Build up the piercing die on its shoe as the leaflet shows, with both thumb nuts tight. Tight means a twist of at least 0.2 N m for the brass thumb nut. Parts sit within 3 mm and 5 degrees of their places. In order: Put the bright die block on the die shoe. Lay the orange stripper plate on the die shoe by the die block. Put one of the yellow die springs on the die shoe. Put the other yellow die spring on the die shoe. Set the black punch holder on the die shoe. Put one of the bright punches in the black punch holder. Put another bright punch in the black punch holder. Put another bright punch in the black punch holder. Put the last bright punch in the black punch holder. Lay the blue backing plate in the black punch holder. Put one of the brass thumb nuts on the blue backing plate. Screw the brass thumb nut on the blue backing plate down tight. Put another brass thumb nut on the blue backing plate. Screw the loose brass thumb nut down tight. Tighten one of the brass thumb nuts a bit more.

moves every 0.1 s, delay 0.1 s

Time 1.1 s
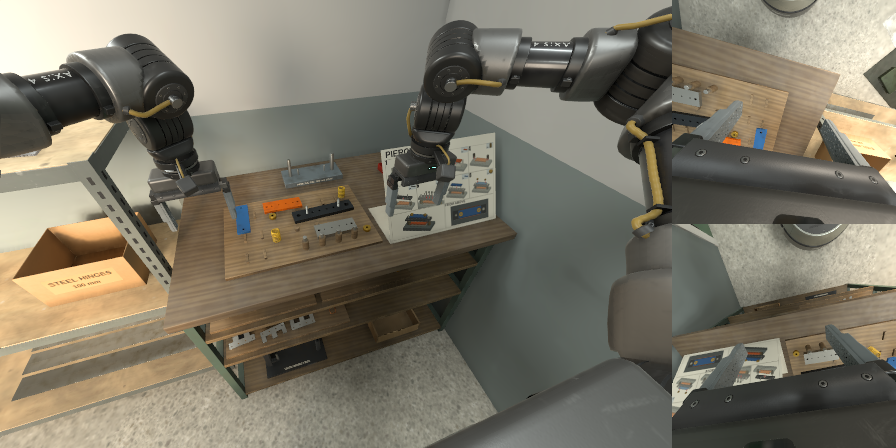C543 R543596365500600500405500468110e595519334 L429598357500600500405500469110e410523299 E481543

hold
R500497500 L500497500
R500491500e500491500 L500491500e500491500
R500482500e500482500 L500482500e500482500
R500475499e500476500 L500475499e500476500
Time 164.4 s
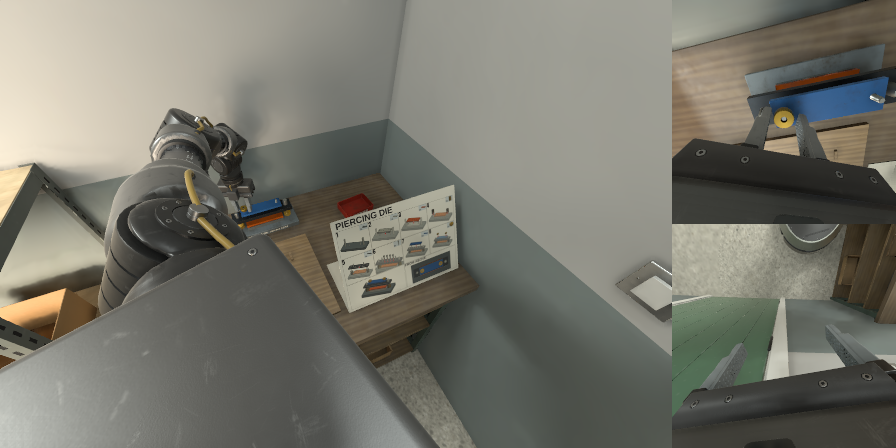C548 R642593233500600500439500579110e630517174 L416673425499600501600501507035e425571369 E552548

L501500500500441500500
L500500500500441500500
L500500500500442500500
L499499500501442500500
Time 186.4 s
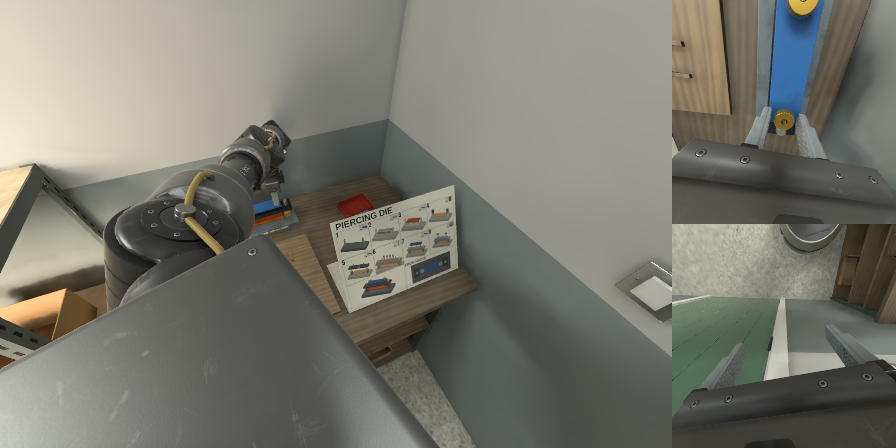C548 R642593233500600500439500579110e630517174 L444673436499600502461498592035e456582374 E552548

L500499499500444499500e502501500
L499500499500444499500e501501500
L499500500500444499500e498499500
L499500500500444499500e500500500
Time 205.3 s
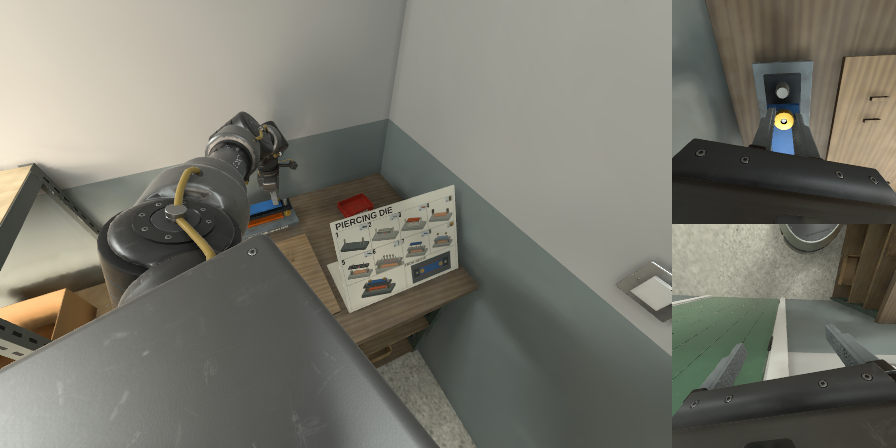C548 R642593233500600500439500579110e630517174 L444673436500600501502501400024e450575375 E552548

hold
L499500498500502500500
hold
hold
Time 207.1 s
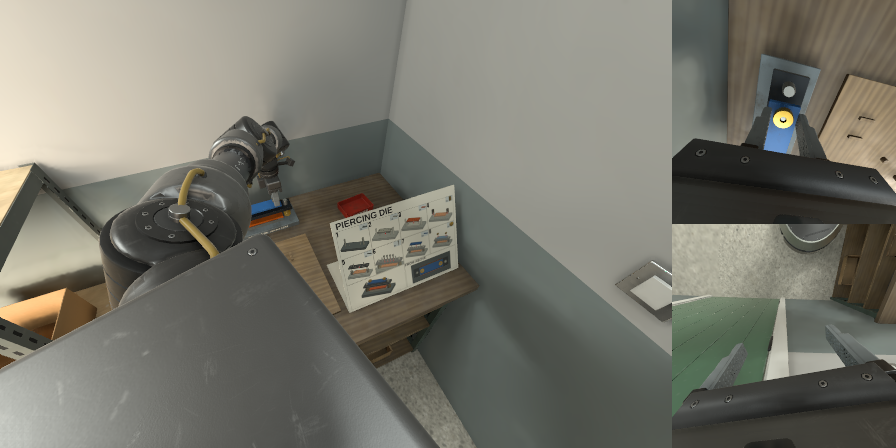C548 R642593233500600500439500579110e630517174 L444673436499600501548501412035e453578375 E552548

L500501499500444500500e507509497
L499500500500445499500e500502499
L499499500500445499500e500500500
L500500500500445500500e500500500
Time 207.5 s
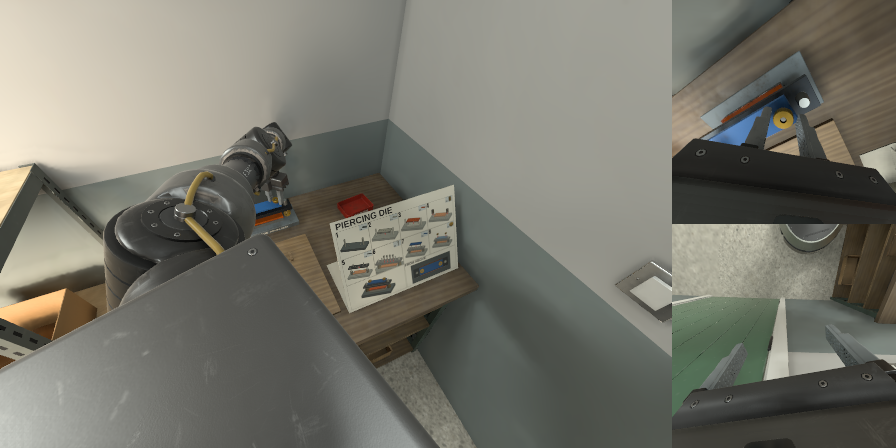C548 R642593233500600500439500579110e630517174 L444673436500600501596501472035e456583374 E552548

L501500500500444500500e501500500
L500500500500444500500e500500500
L500499500500444500500e499499500
L500500500500444500500
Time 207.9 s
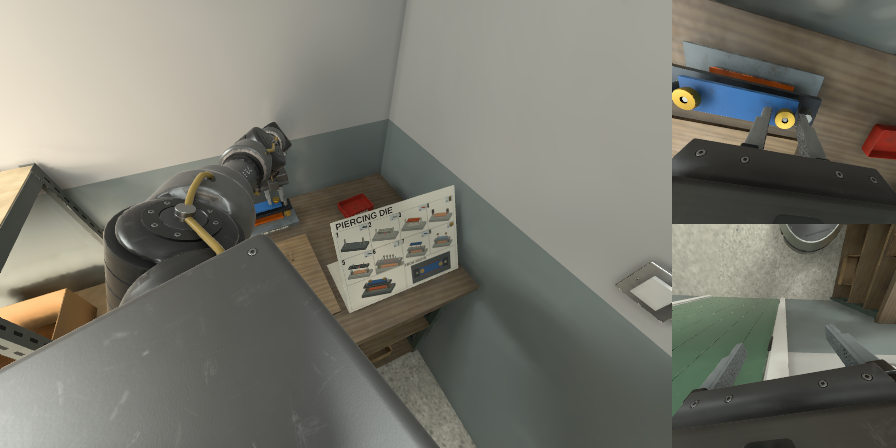C548 R642593233500600500439500579110e630517174 L444673436500600501588500548035e456583374 E552548

L500500500500444500500e500500500
L500500499500444499500e497497501
L499499500500444499500e498498501
L500500500500445500500e500500500
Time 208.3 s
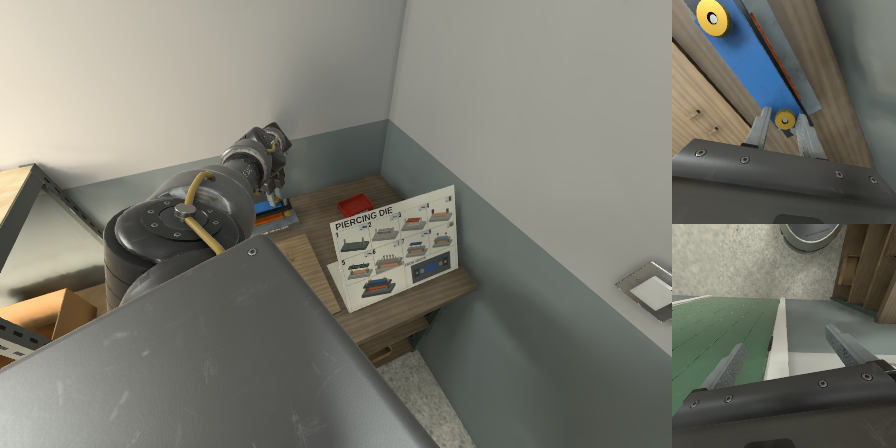C548 R642593233500600500439500579110e630517174 L444673436500600501528499596035e456582374 E552548

L500500500500444500500e501500500
L500499500500444500500e501500500
L500500500500444499500e500500500
L501500500500444499500e499499500
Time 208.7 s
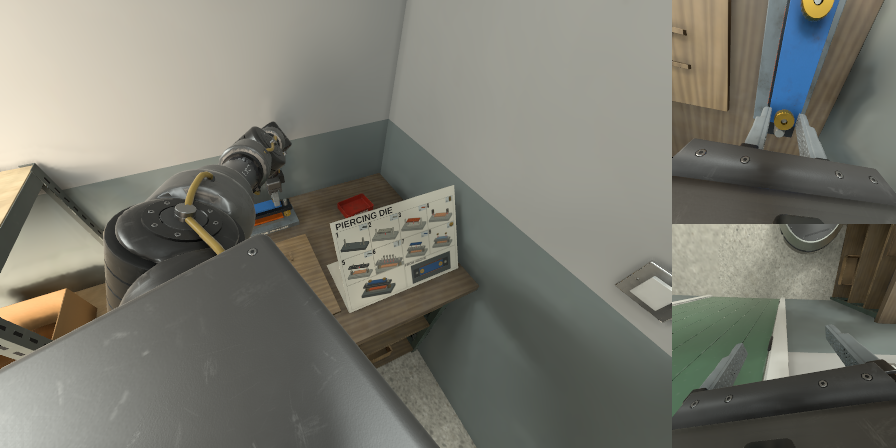C548 R642593233500600500439500579110e630517174 L443673436499600501452499588035e456583374 E552548

L500500500500444500500e500500500
L500500499500444500500e500500500
L500500499500445499500e501501500
L500499500500444499500e500500500
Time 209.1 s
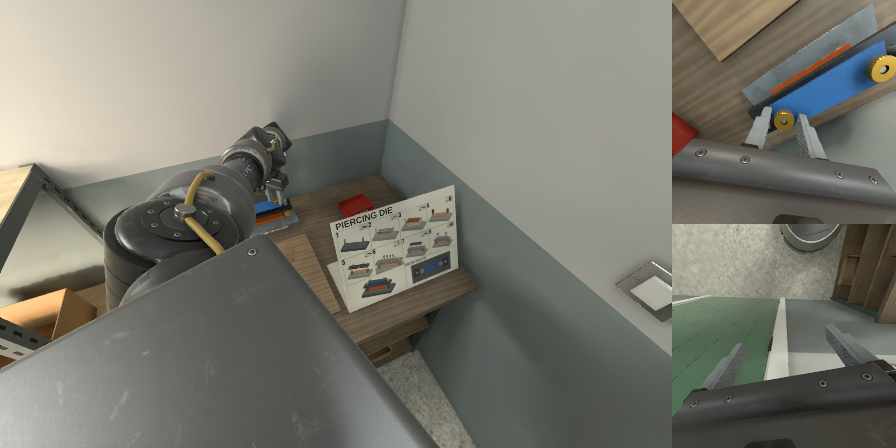C548 R642593233500600500439500579110e630517174 L444673436499600501404499528035e457582374 E552548

L500500500500444500500
L500500500500456500500e501501500
L500500500500477500500
hold
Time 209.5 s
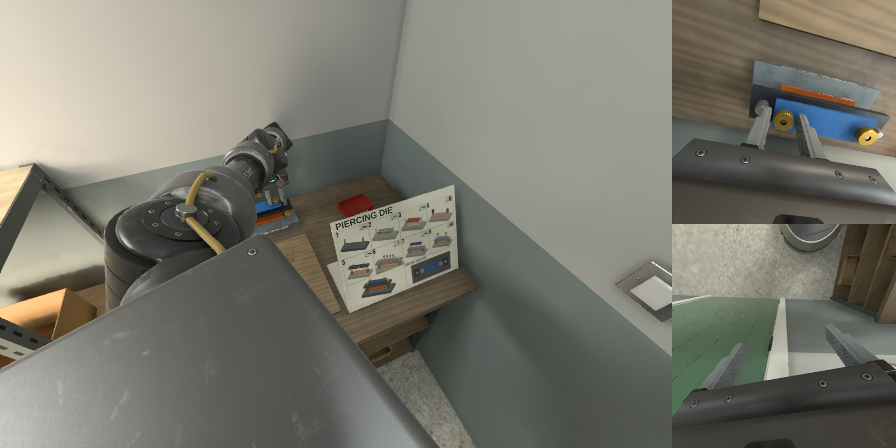C548 R642593233500600500439500579110e630517174 L444673436499600501410499457035e457583373 E552548

hold
L500500500500500500477
hold
hold
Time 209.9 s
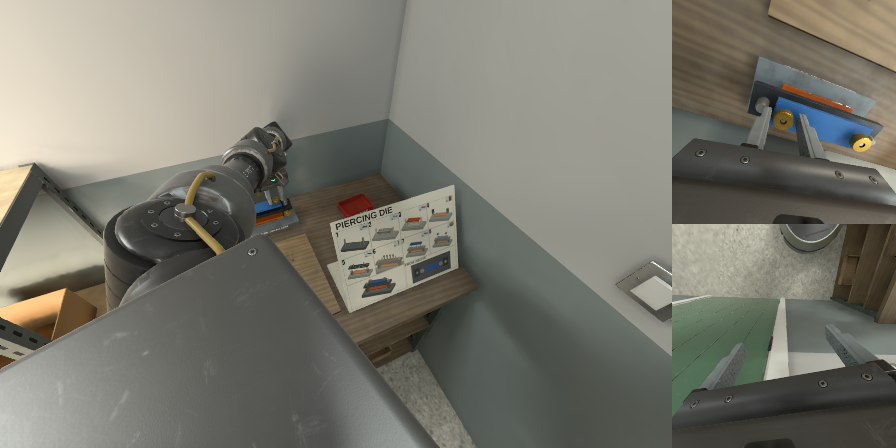C548 R642593233500600500439500579110e630517174 L444673436499600501413500451035e457583374 E552548

hold
hold
hold
L499500499500512500500
L499500499500533500500
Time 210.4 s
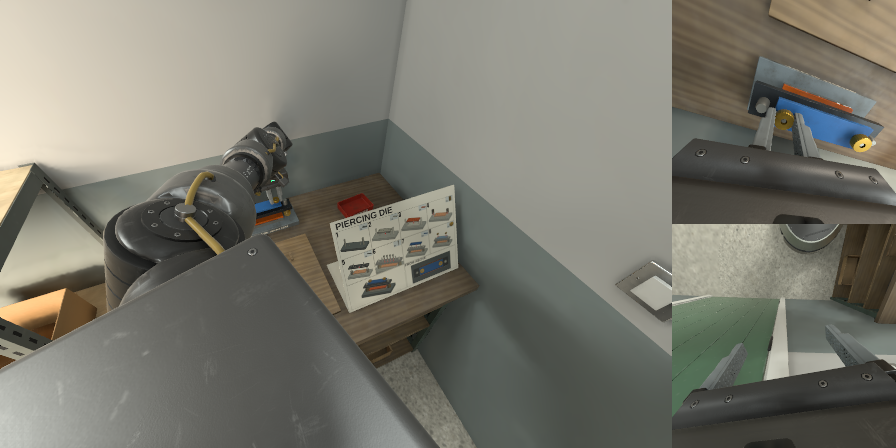C548 R642593233500600500439500579110e630517174 L444673436499600501413500451024e457583374 E552548

L499500499500549500500
L500500499500555500500
L500500499500555500500
L500500499500556500500
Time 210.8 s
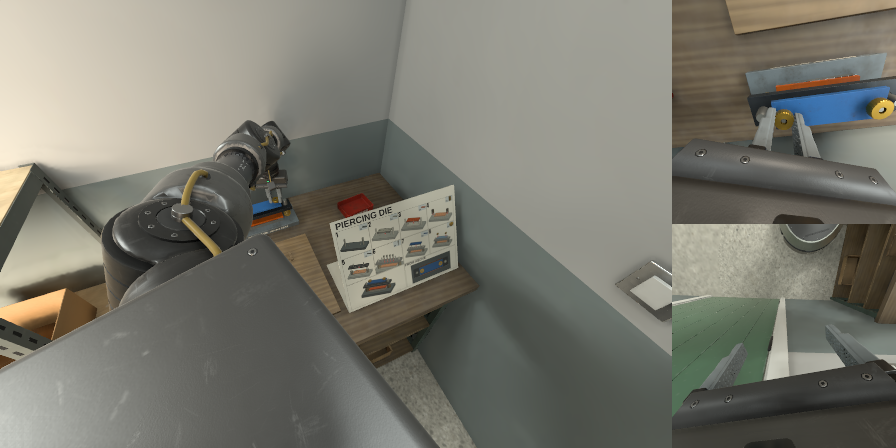C548 R642593233500600500439500579110e630517174 L444673436499600501400499506024e453579375 E552548

L500500499500556501500e495493501
L500500499500555501500
L500500499500554501500e500499500
L500500499500555501500
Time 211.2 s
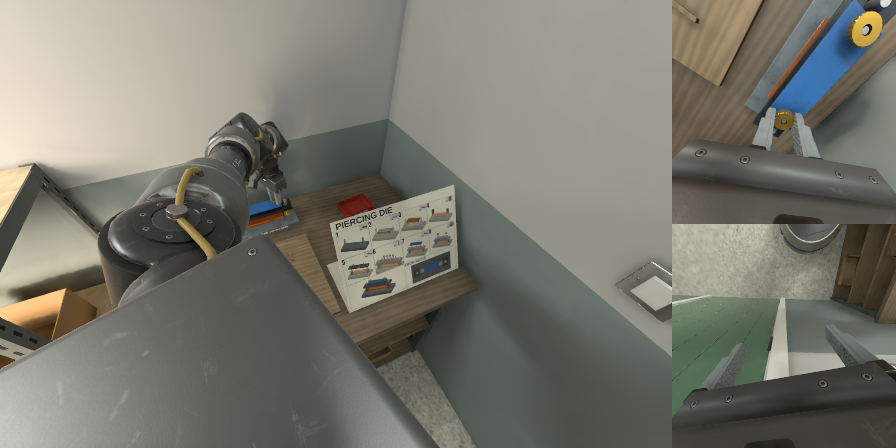C548 R642593233500600500439500579110e630517174 L444673436500600502441499581024e450575375 E552548

L500500498500556501500e502502500
L500500498500556501500
L500500498500555501500e502503500
L500500498500555501500
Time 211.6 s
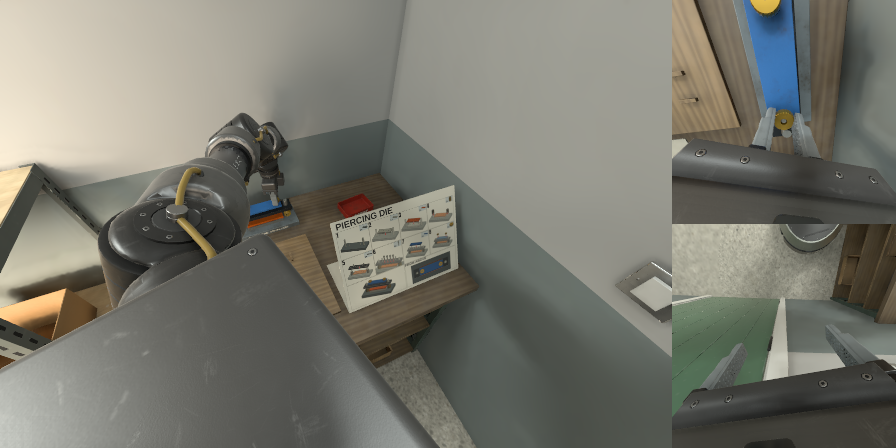C548 R642594233500600500439500579110e630517174 L444673436500600501506499600024e450576375 E552548

L500500498500555500500e502503501
L500500498499555500500
L500500498500556500500e501502500
L500500498500556500500e500500500
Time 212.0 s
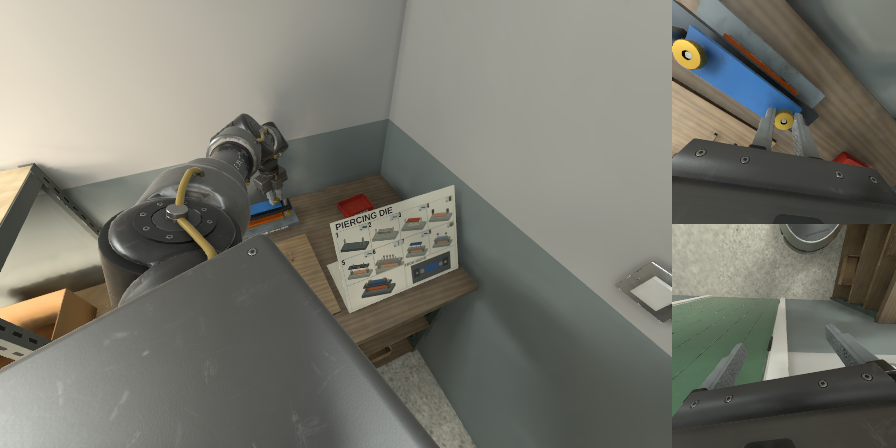C548 R642593233500600500439500579110e630517173 L444673436500600501573500568024e451576375 E552548

L500500498500555500500e500501500
L500500498500555500500e498499500
L500500498500556500500e498498500
L500500498500555500500e498498500
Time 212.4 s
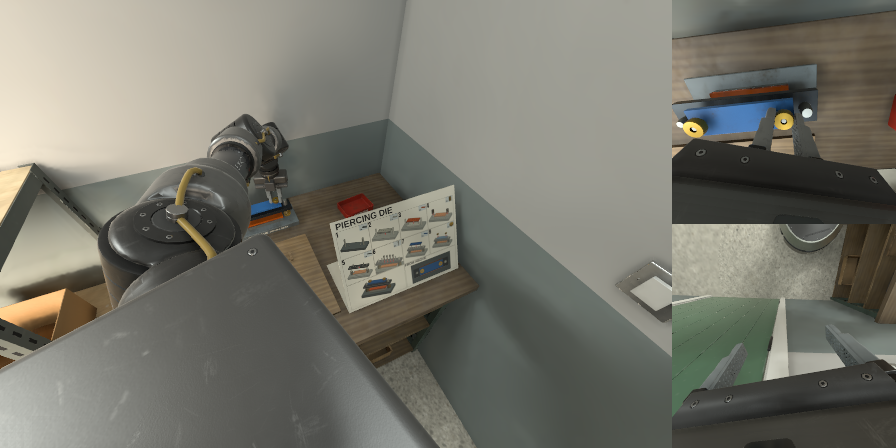C548 R642593233500600500439500579110e630517174 L444673436499600501600501496024e451576375 E552548

L499500498500556500500e499500500
L499500498500556500500e499500501
L499500498500556500500e499501500
L499500498500556500500e499500500
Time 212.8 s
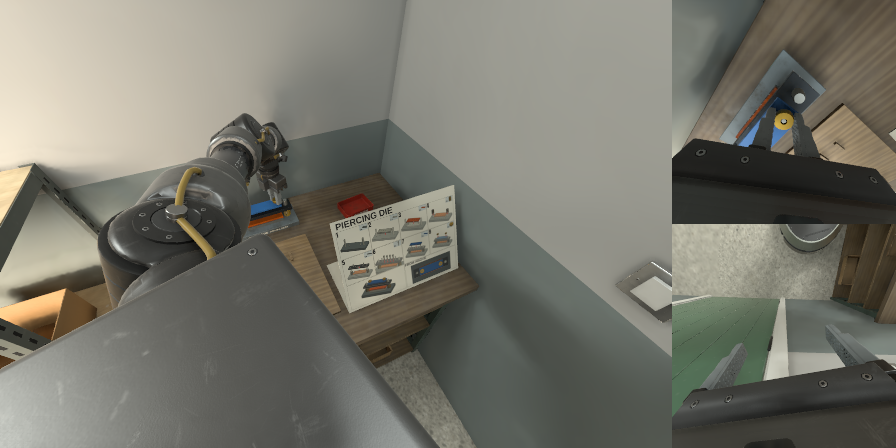C548 R642593233500600500439500579110e630517174 L444673436499600501569501427024e451576375 E552548

L499500498500555500500
L499500498500556501500e498498500
L499500498500545501500
L499500498499525500500
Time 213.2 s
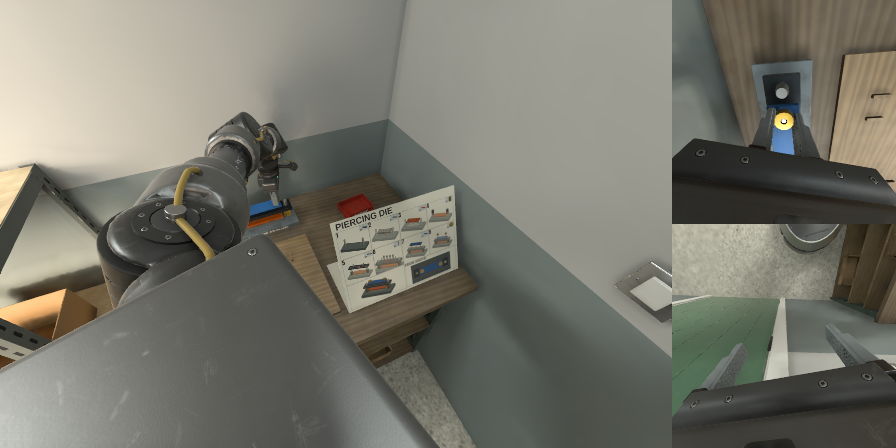C548 R642593233500600500439500579110e630517174 L444673436499600502491501400024e450575375 E552548

hold
hold
hold
L500500498500502501515
L500500498500502501510
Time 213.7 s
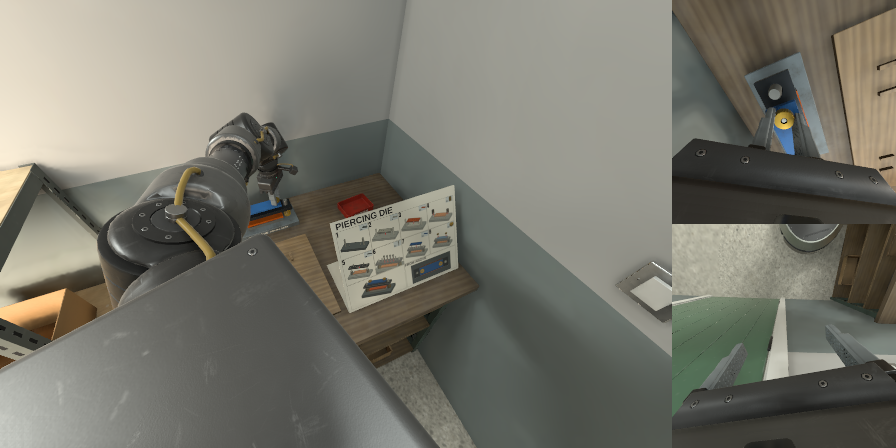C548 R642593233500600500439500579110e630517174 L444673436500600501479501402025e451576375 E552548

hold
hold
L499493500500500500500
L499482500500499500500
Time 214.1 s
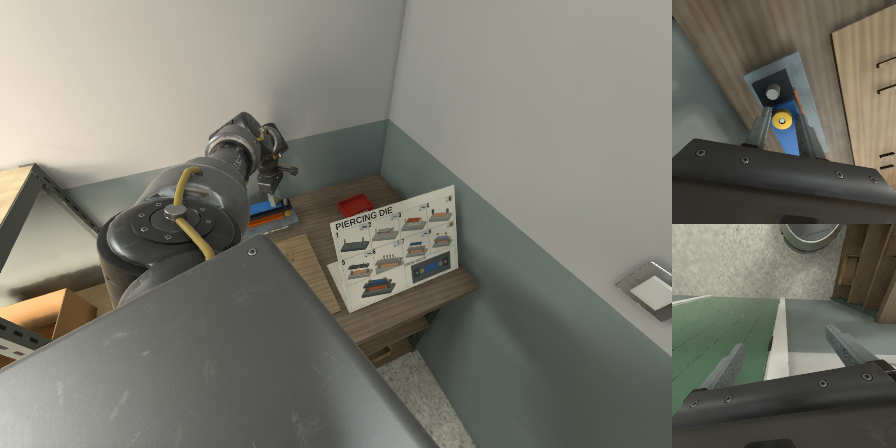C548 R642593233500600500439500579110e630517174 L444673436499600501478501402035e451575375 E552548

L496478499500494499500
L493486496500487499500
L490496494500481500500
L489500495500479500500
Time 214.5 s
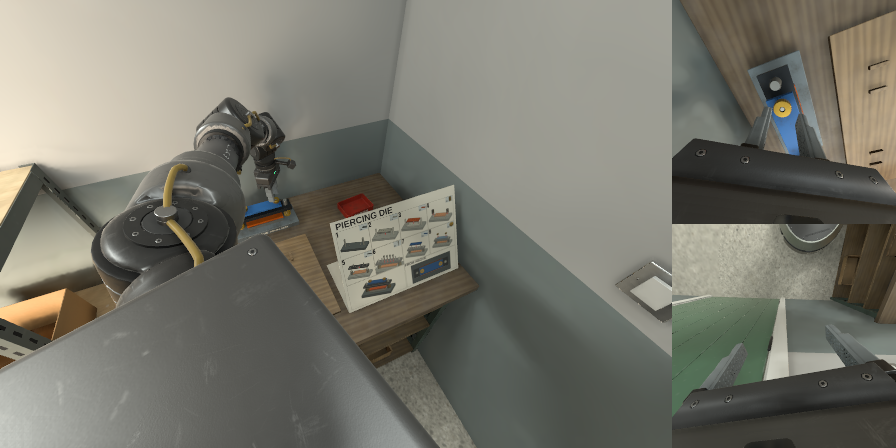C548 R642593233500600500439500579110e630517174 L442667436500600501486501401035e446568376 E552548

L490500495499480500500
L489500495499480500500
L489500495500480500500
L489500495500480500500
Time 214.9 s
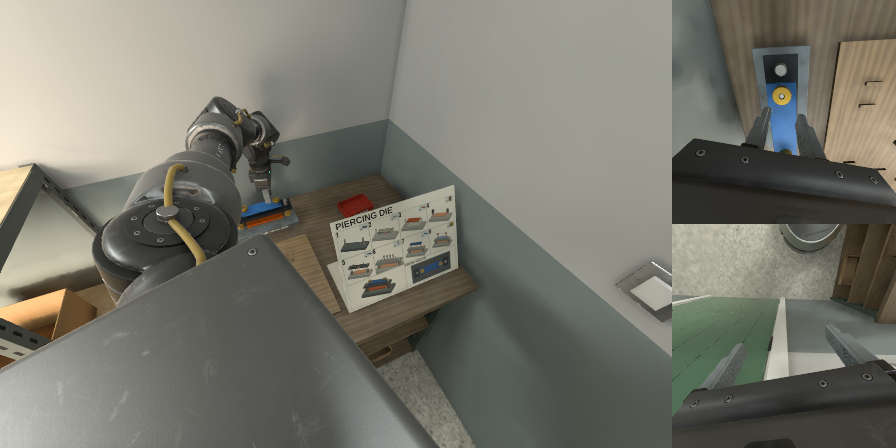C548 R642593233500600500439500579110e630517174 L438667434499600500515500401035e442568375 E552548

L489499495500479500500
L489500495500480500500
L489500495500480500500
L489500495500480500500
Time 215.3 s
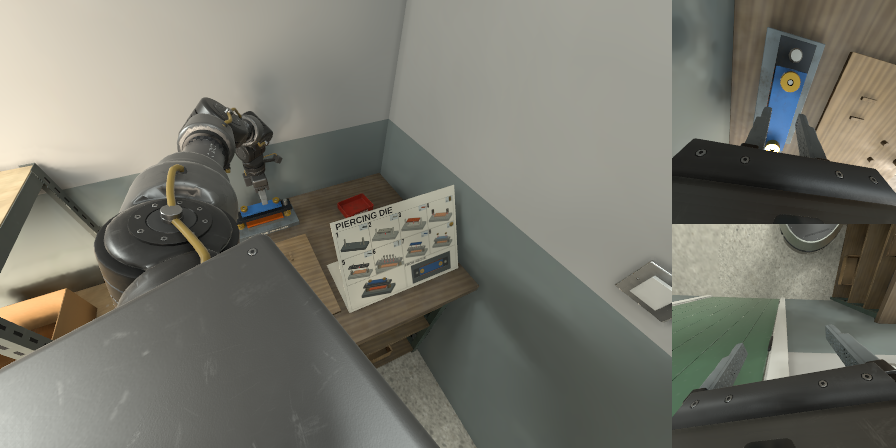C548 R642593233500600500439500579110e630517174 L433667432499600500543501410035e438568374 E552548

L489500495500480499500
L488500495500479500500
L489500495500479500500
L490500495499480500500
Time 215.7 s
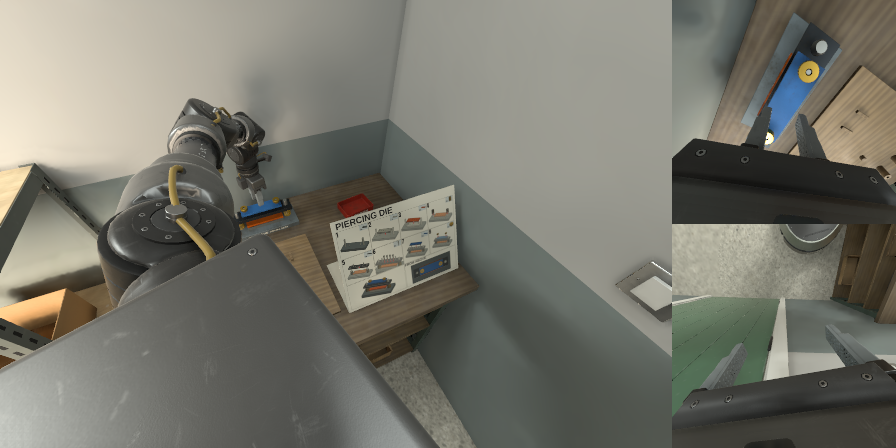C548 R642593233500600500439500579110e630517174 L428667430500600500567501426035e433568373 E552548

L489500495499480500500
L489500495500480500500
L489500495500480500500
L488500495500480500500
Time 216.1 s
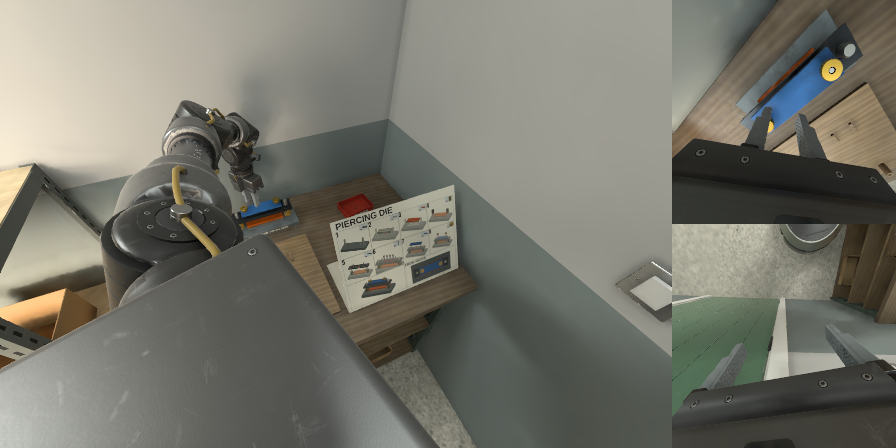C548 R642593233500600500439500579110e630517174 L424667428500600500585500448035e430568372 E552548

L489500495500480500500
L489499494500480500500
L490500494500480500500
L489500495500480500500
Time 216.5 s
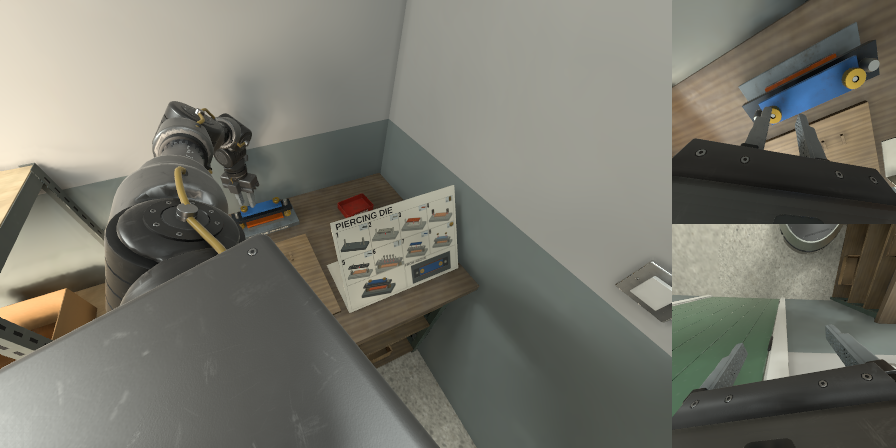C548 R642593233500600500439500579110e630517174 L420667426500600500597500474035e426568370 E552548

L491506496500483500500
L495515498500489499500
L498518499500495500500
L500511500
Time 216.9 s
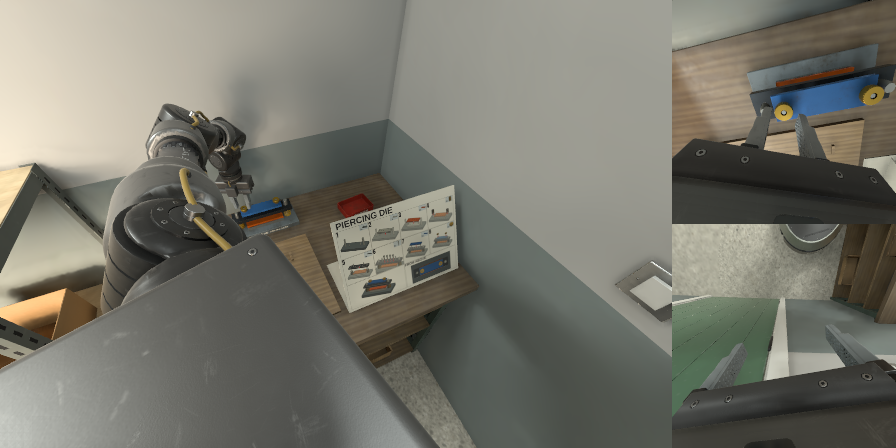C548 R642593233500600500439500579110e630517174 L416670424500600500600500498035e425569370 E552548

L500503500500500500500
hold
hold
L500499499500500500477
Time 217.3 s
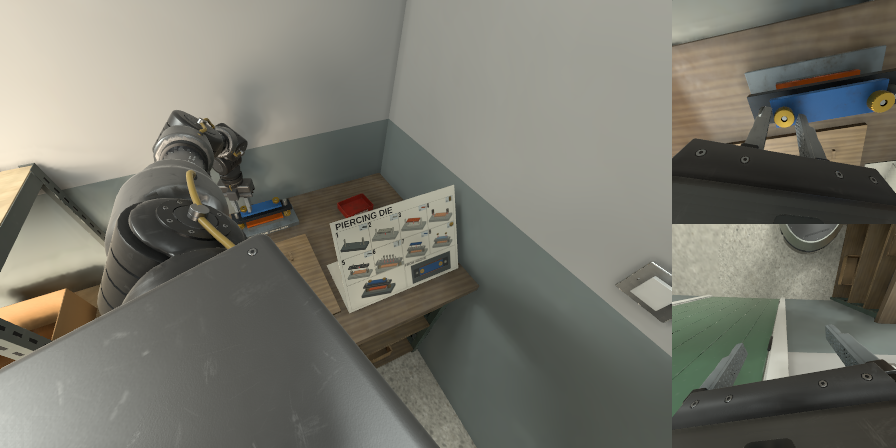C548 R642593233500600500439500579110e630517174 L416673424500600500600500499035e426572369 E552548

hold
hold
hold
hold
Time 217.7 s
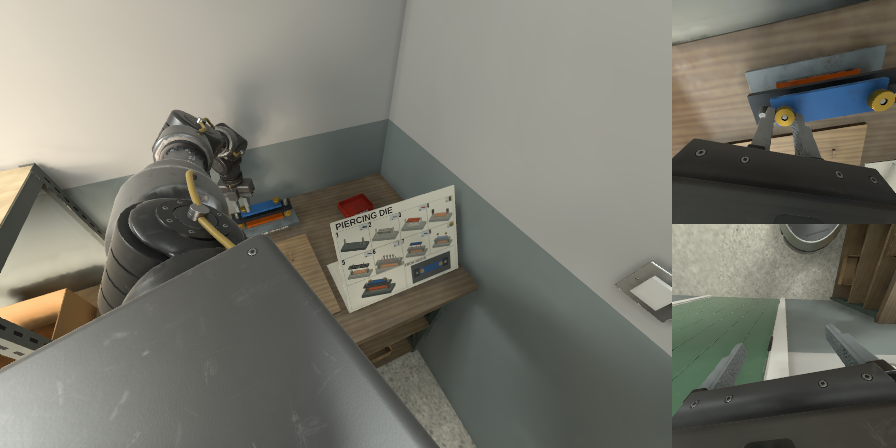C548 R642593233500600500439500579110e630517174 L416673424500600499600500499025e426571369 E552548

hold
L500500500500504500500
L500500501500522500500
L500500500500543500500
L500500500501554500500
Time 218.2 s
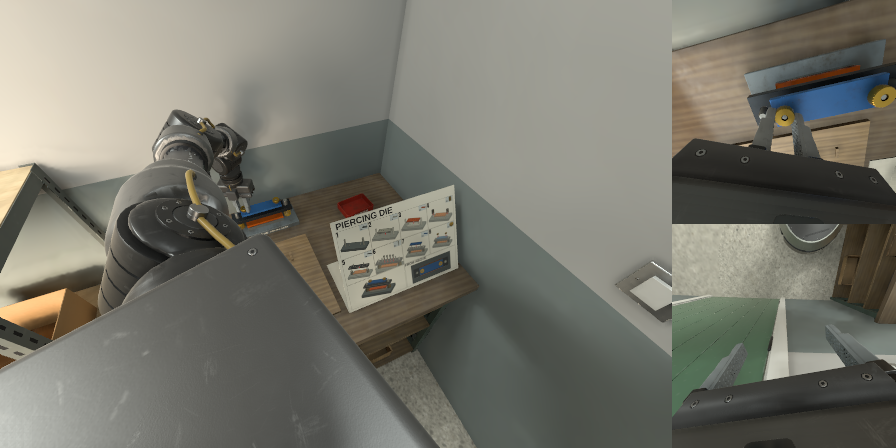C548 R642593233500600500439500579110e630517174 L416673424500600499599500487024e426571370 E552548

L501500500501557499500
L501500499500558499500
L502500499500555499500
L503500499500538499500
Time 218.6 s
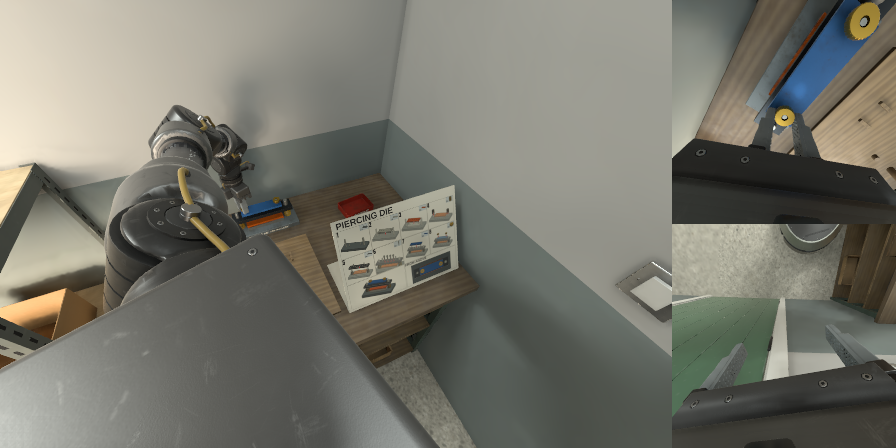C548 R642593233500600500439500579110e630517174 L415673424500600500564500423025e426569370 E552548

hold
hold
hold
L502500497499500500515
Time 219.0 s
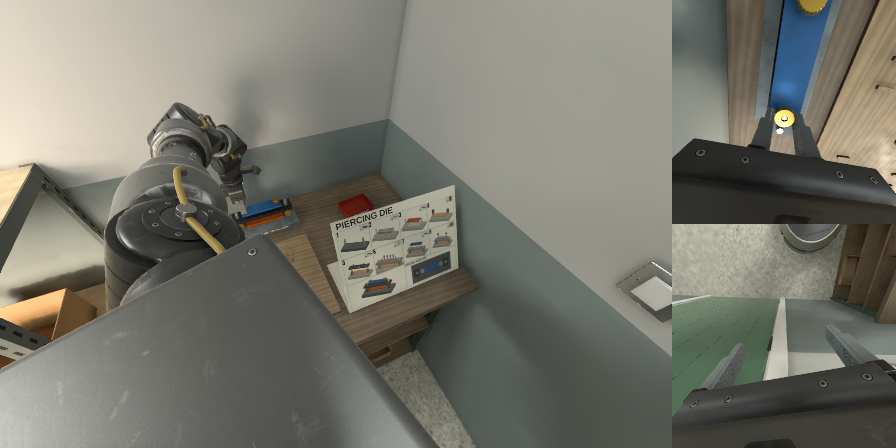C548 R642593233500600500439500579110e630517174 L416673425500600500535500406026e426569370 E552548

L502500497499500500509
hold
hold
hold
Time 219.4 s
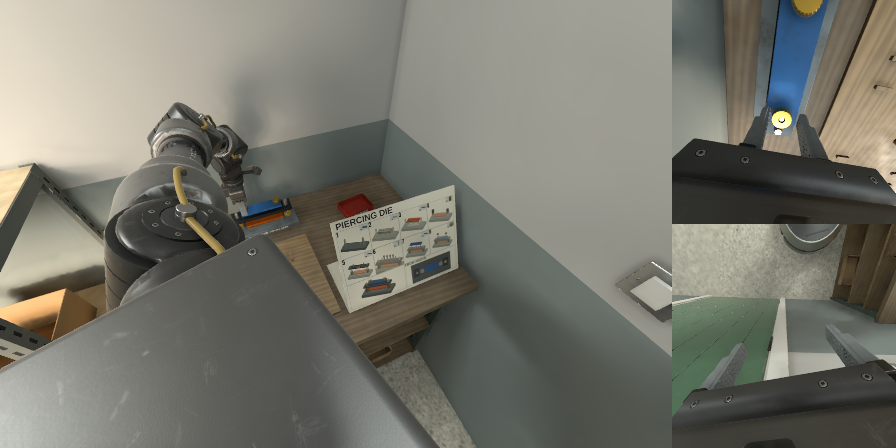C548 R642593233500600500439500579110e630517174 L416673424500600500535500406035e426569370 E552548

L499500500
L499494500
L500483499
L504475489500500499510
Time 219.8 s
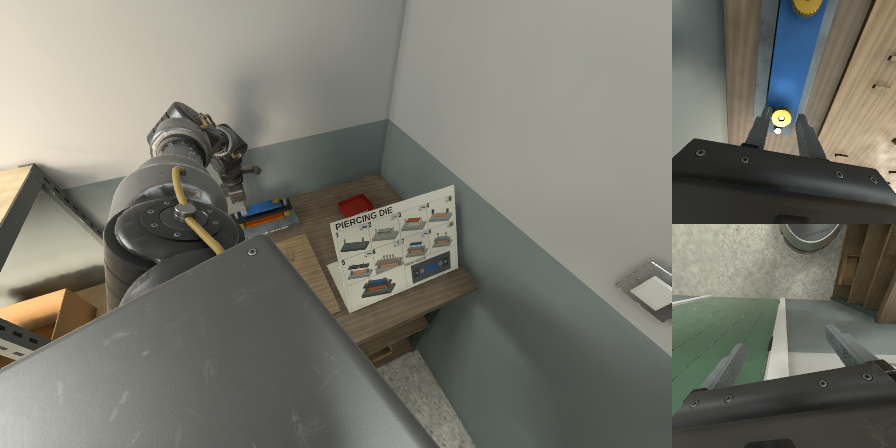C548 R642593233500600500439500579110e630517174 L416671424500600499535500406035e426568370 E552548

L510474471
L514475457500500500521
L516476452
L517478452500500500510
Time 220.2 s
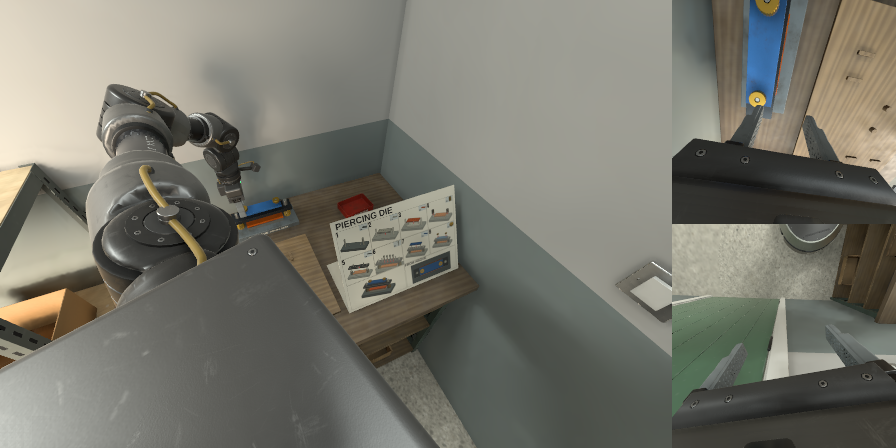C548 R642593233500600500439500579110e630517174 L420661412500600500535500406056e411557364 E552548

L517480453e467491471
L515483459499500499504e473495476
L512486468e481498481
L507491479
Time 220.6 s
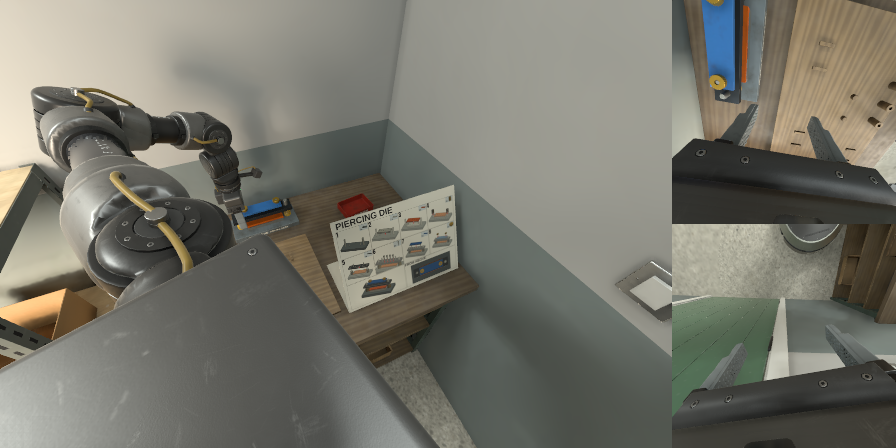C548 R642593233500600500439500579110e630517174 L426653395500600501535500406070e396553352 E552548

L503496490
hold
hold
hold
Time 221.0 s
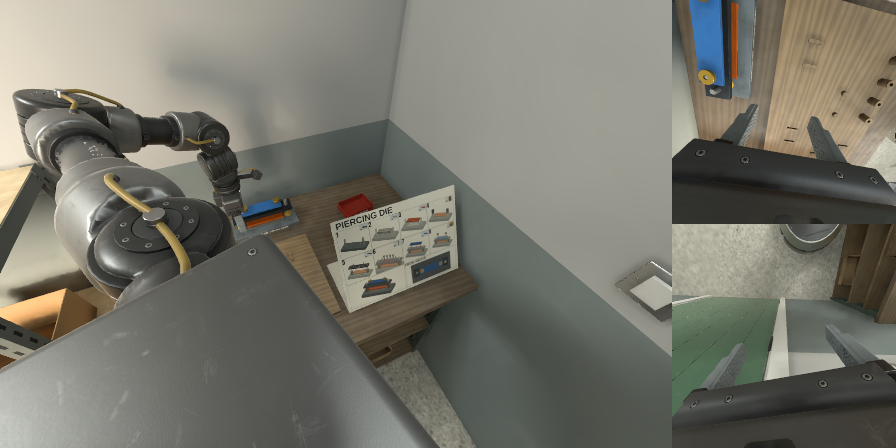C548 R642593233500600500439500579110e630517174 L427652391501600500535500406070e393552349 E552548

L501500500
hold
hold
hold
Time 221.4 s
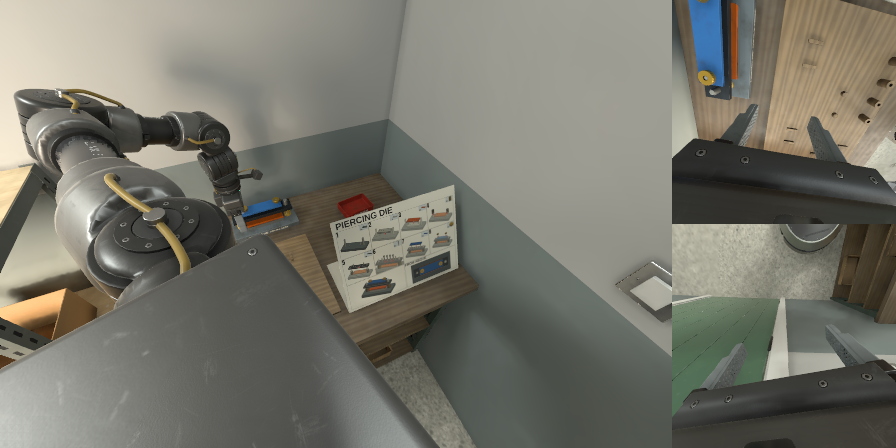C548 R642593233500600500439500579110e630517174 L427652391501600500535499406070e394552349 E552548

hold
hold
hold
hold
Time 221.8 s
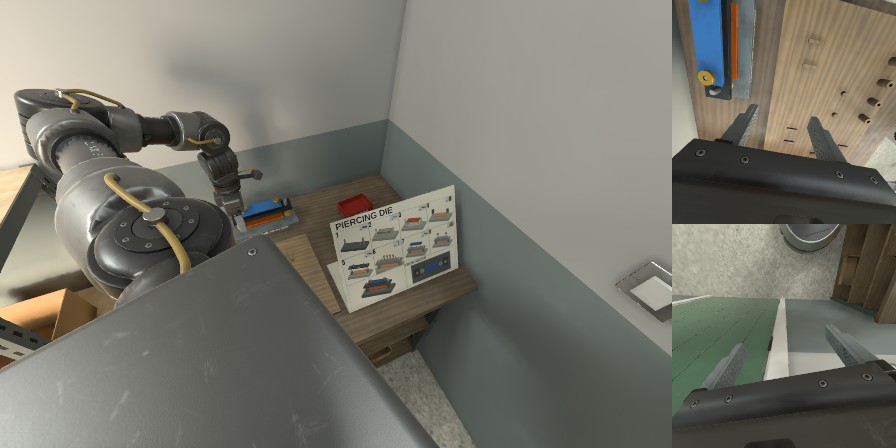C548 R642593233500600500439500579110e630517174 L427652391501600500535499406070e394552349 E552548

hold
hold
hold
hold
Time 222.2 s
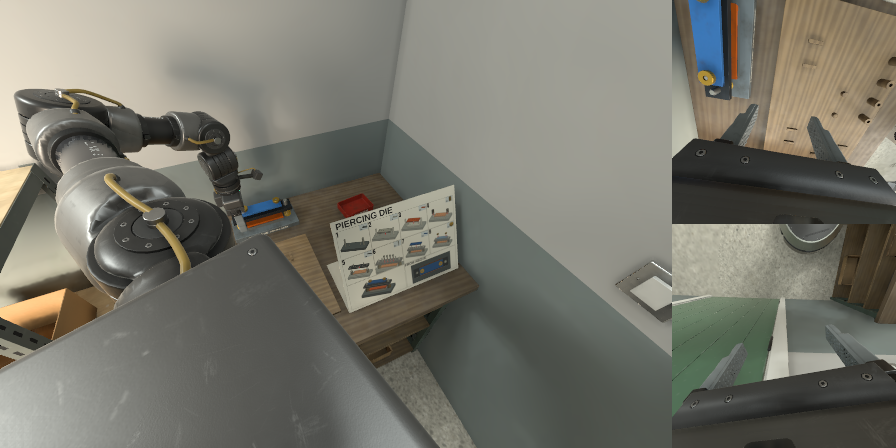C548 R642593233500600500439500579110e630517174 L427652391501600500535499406070e394552349 E552548

done
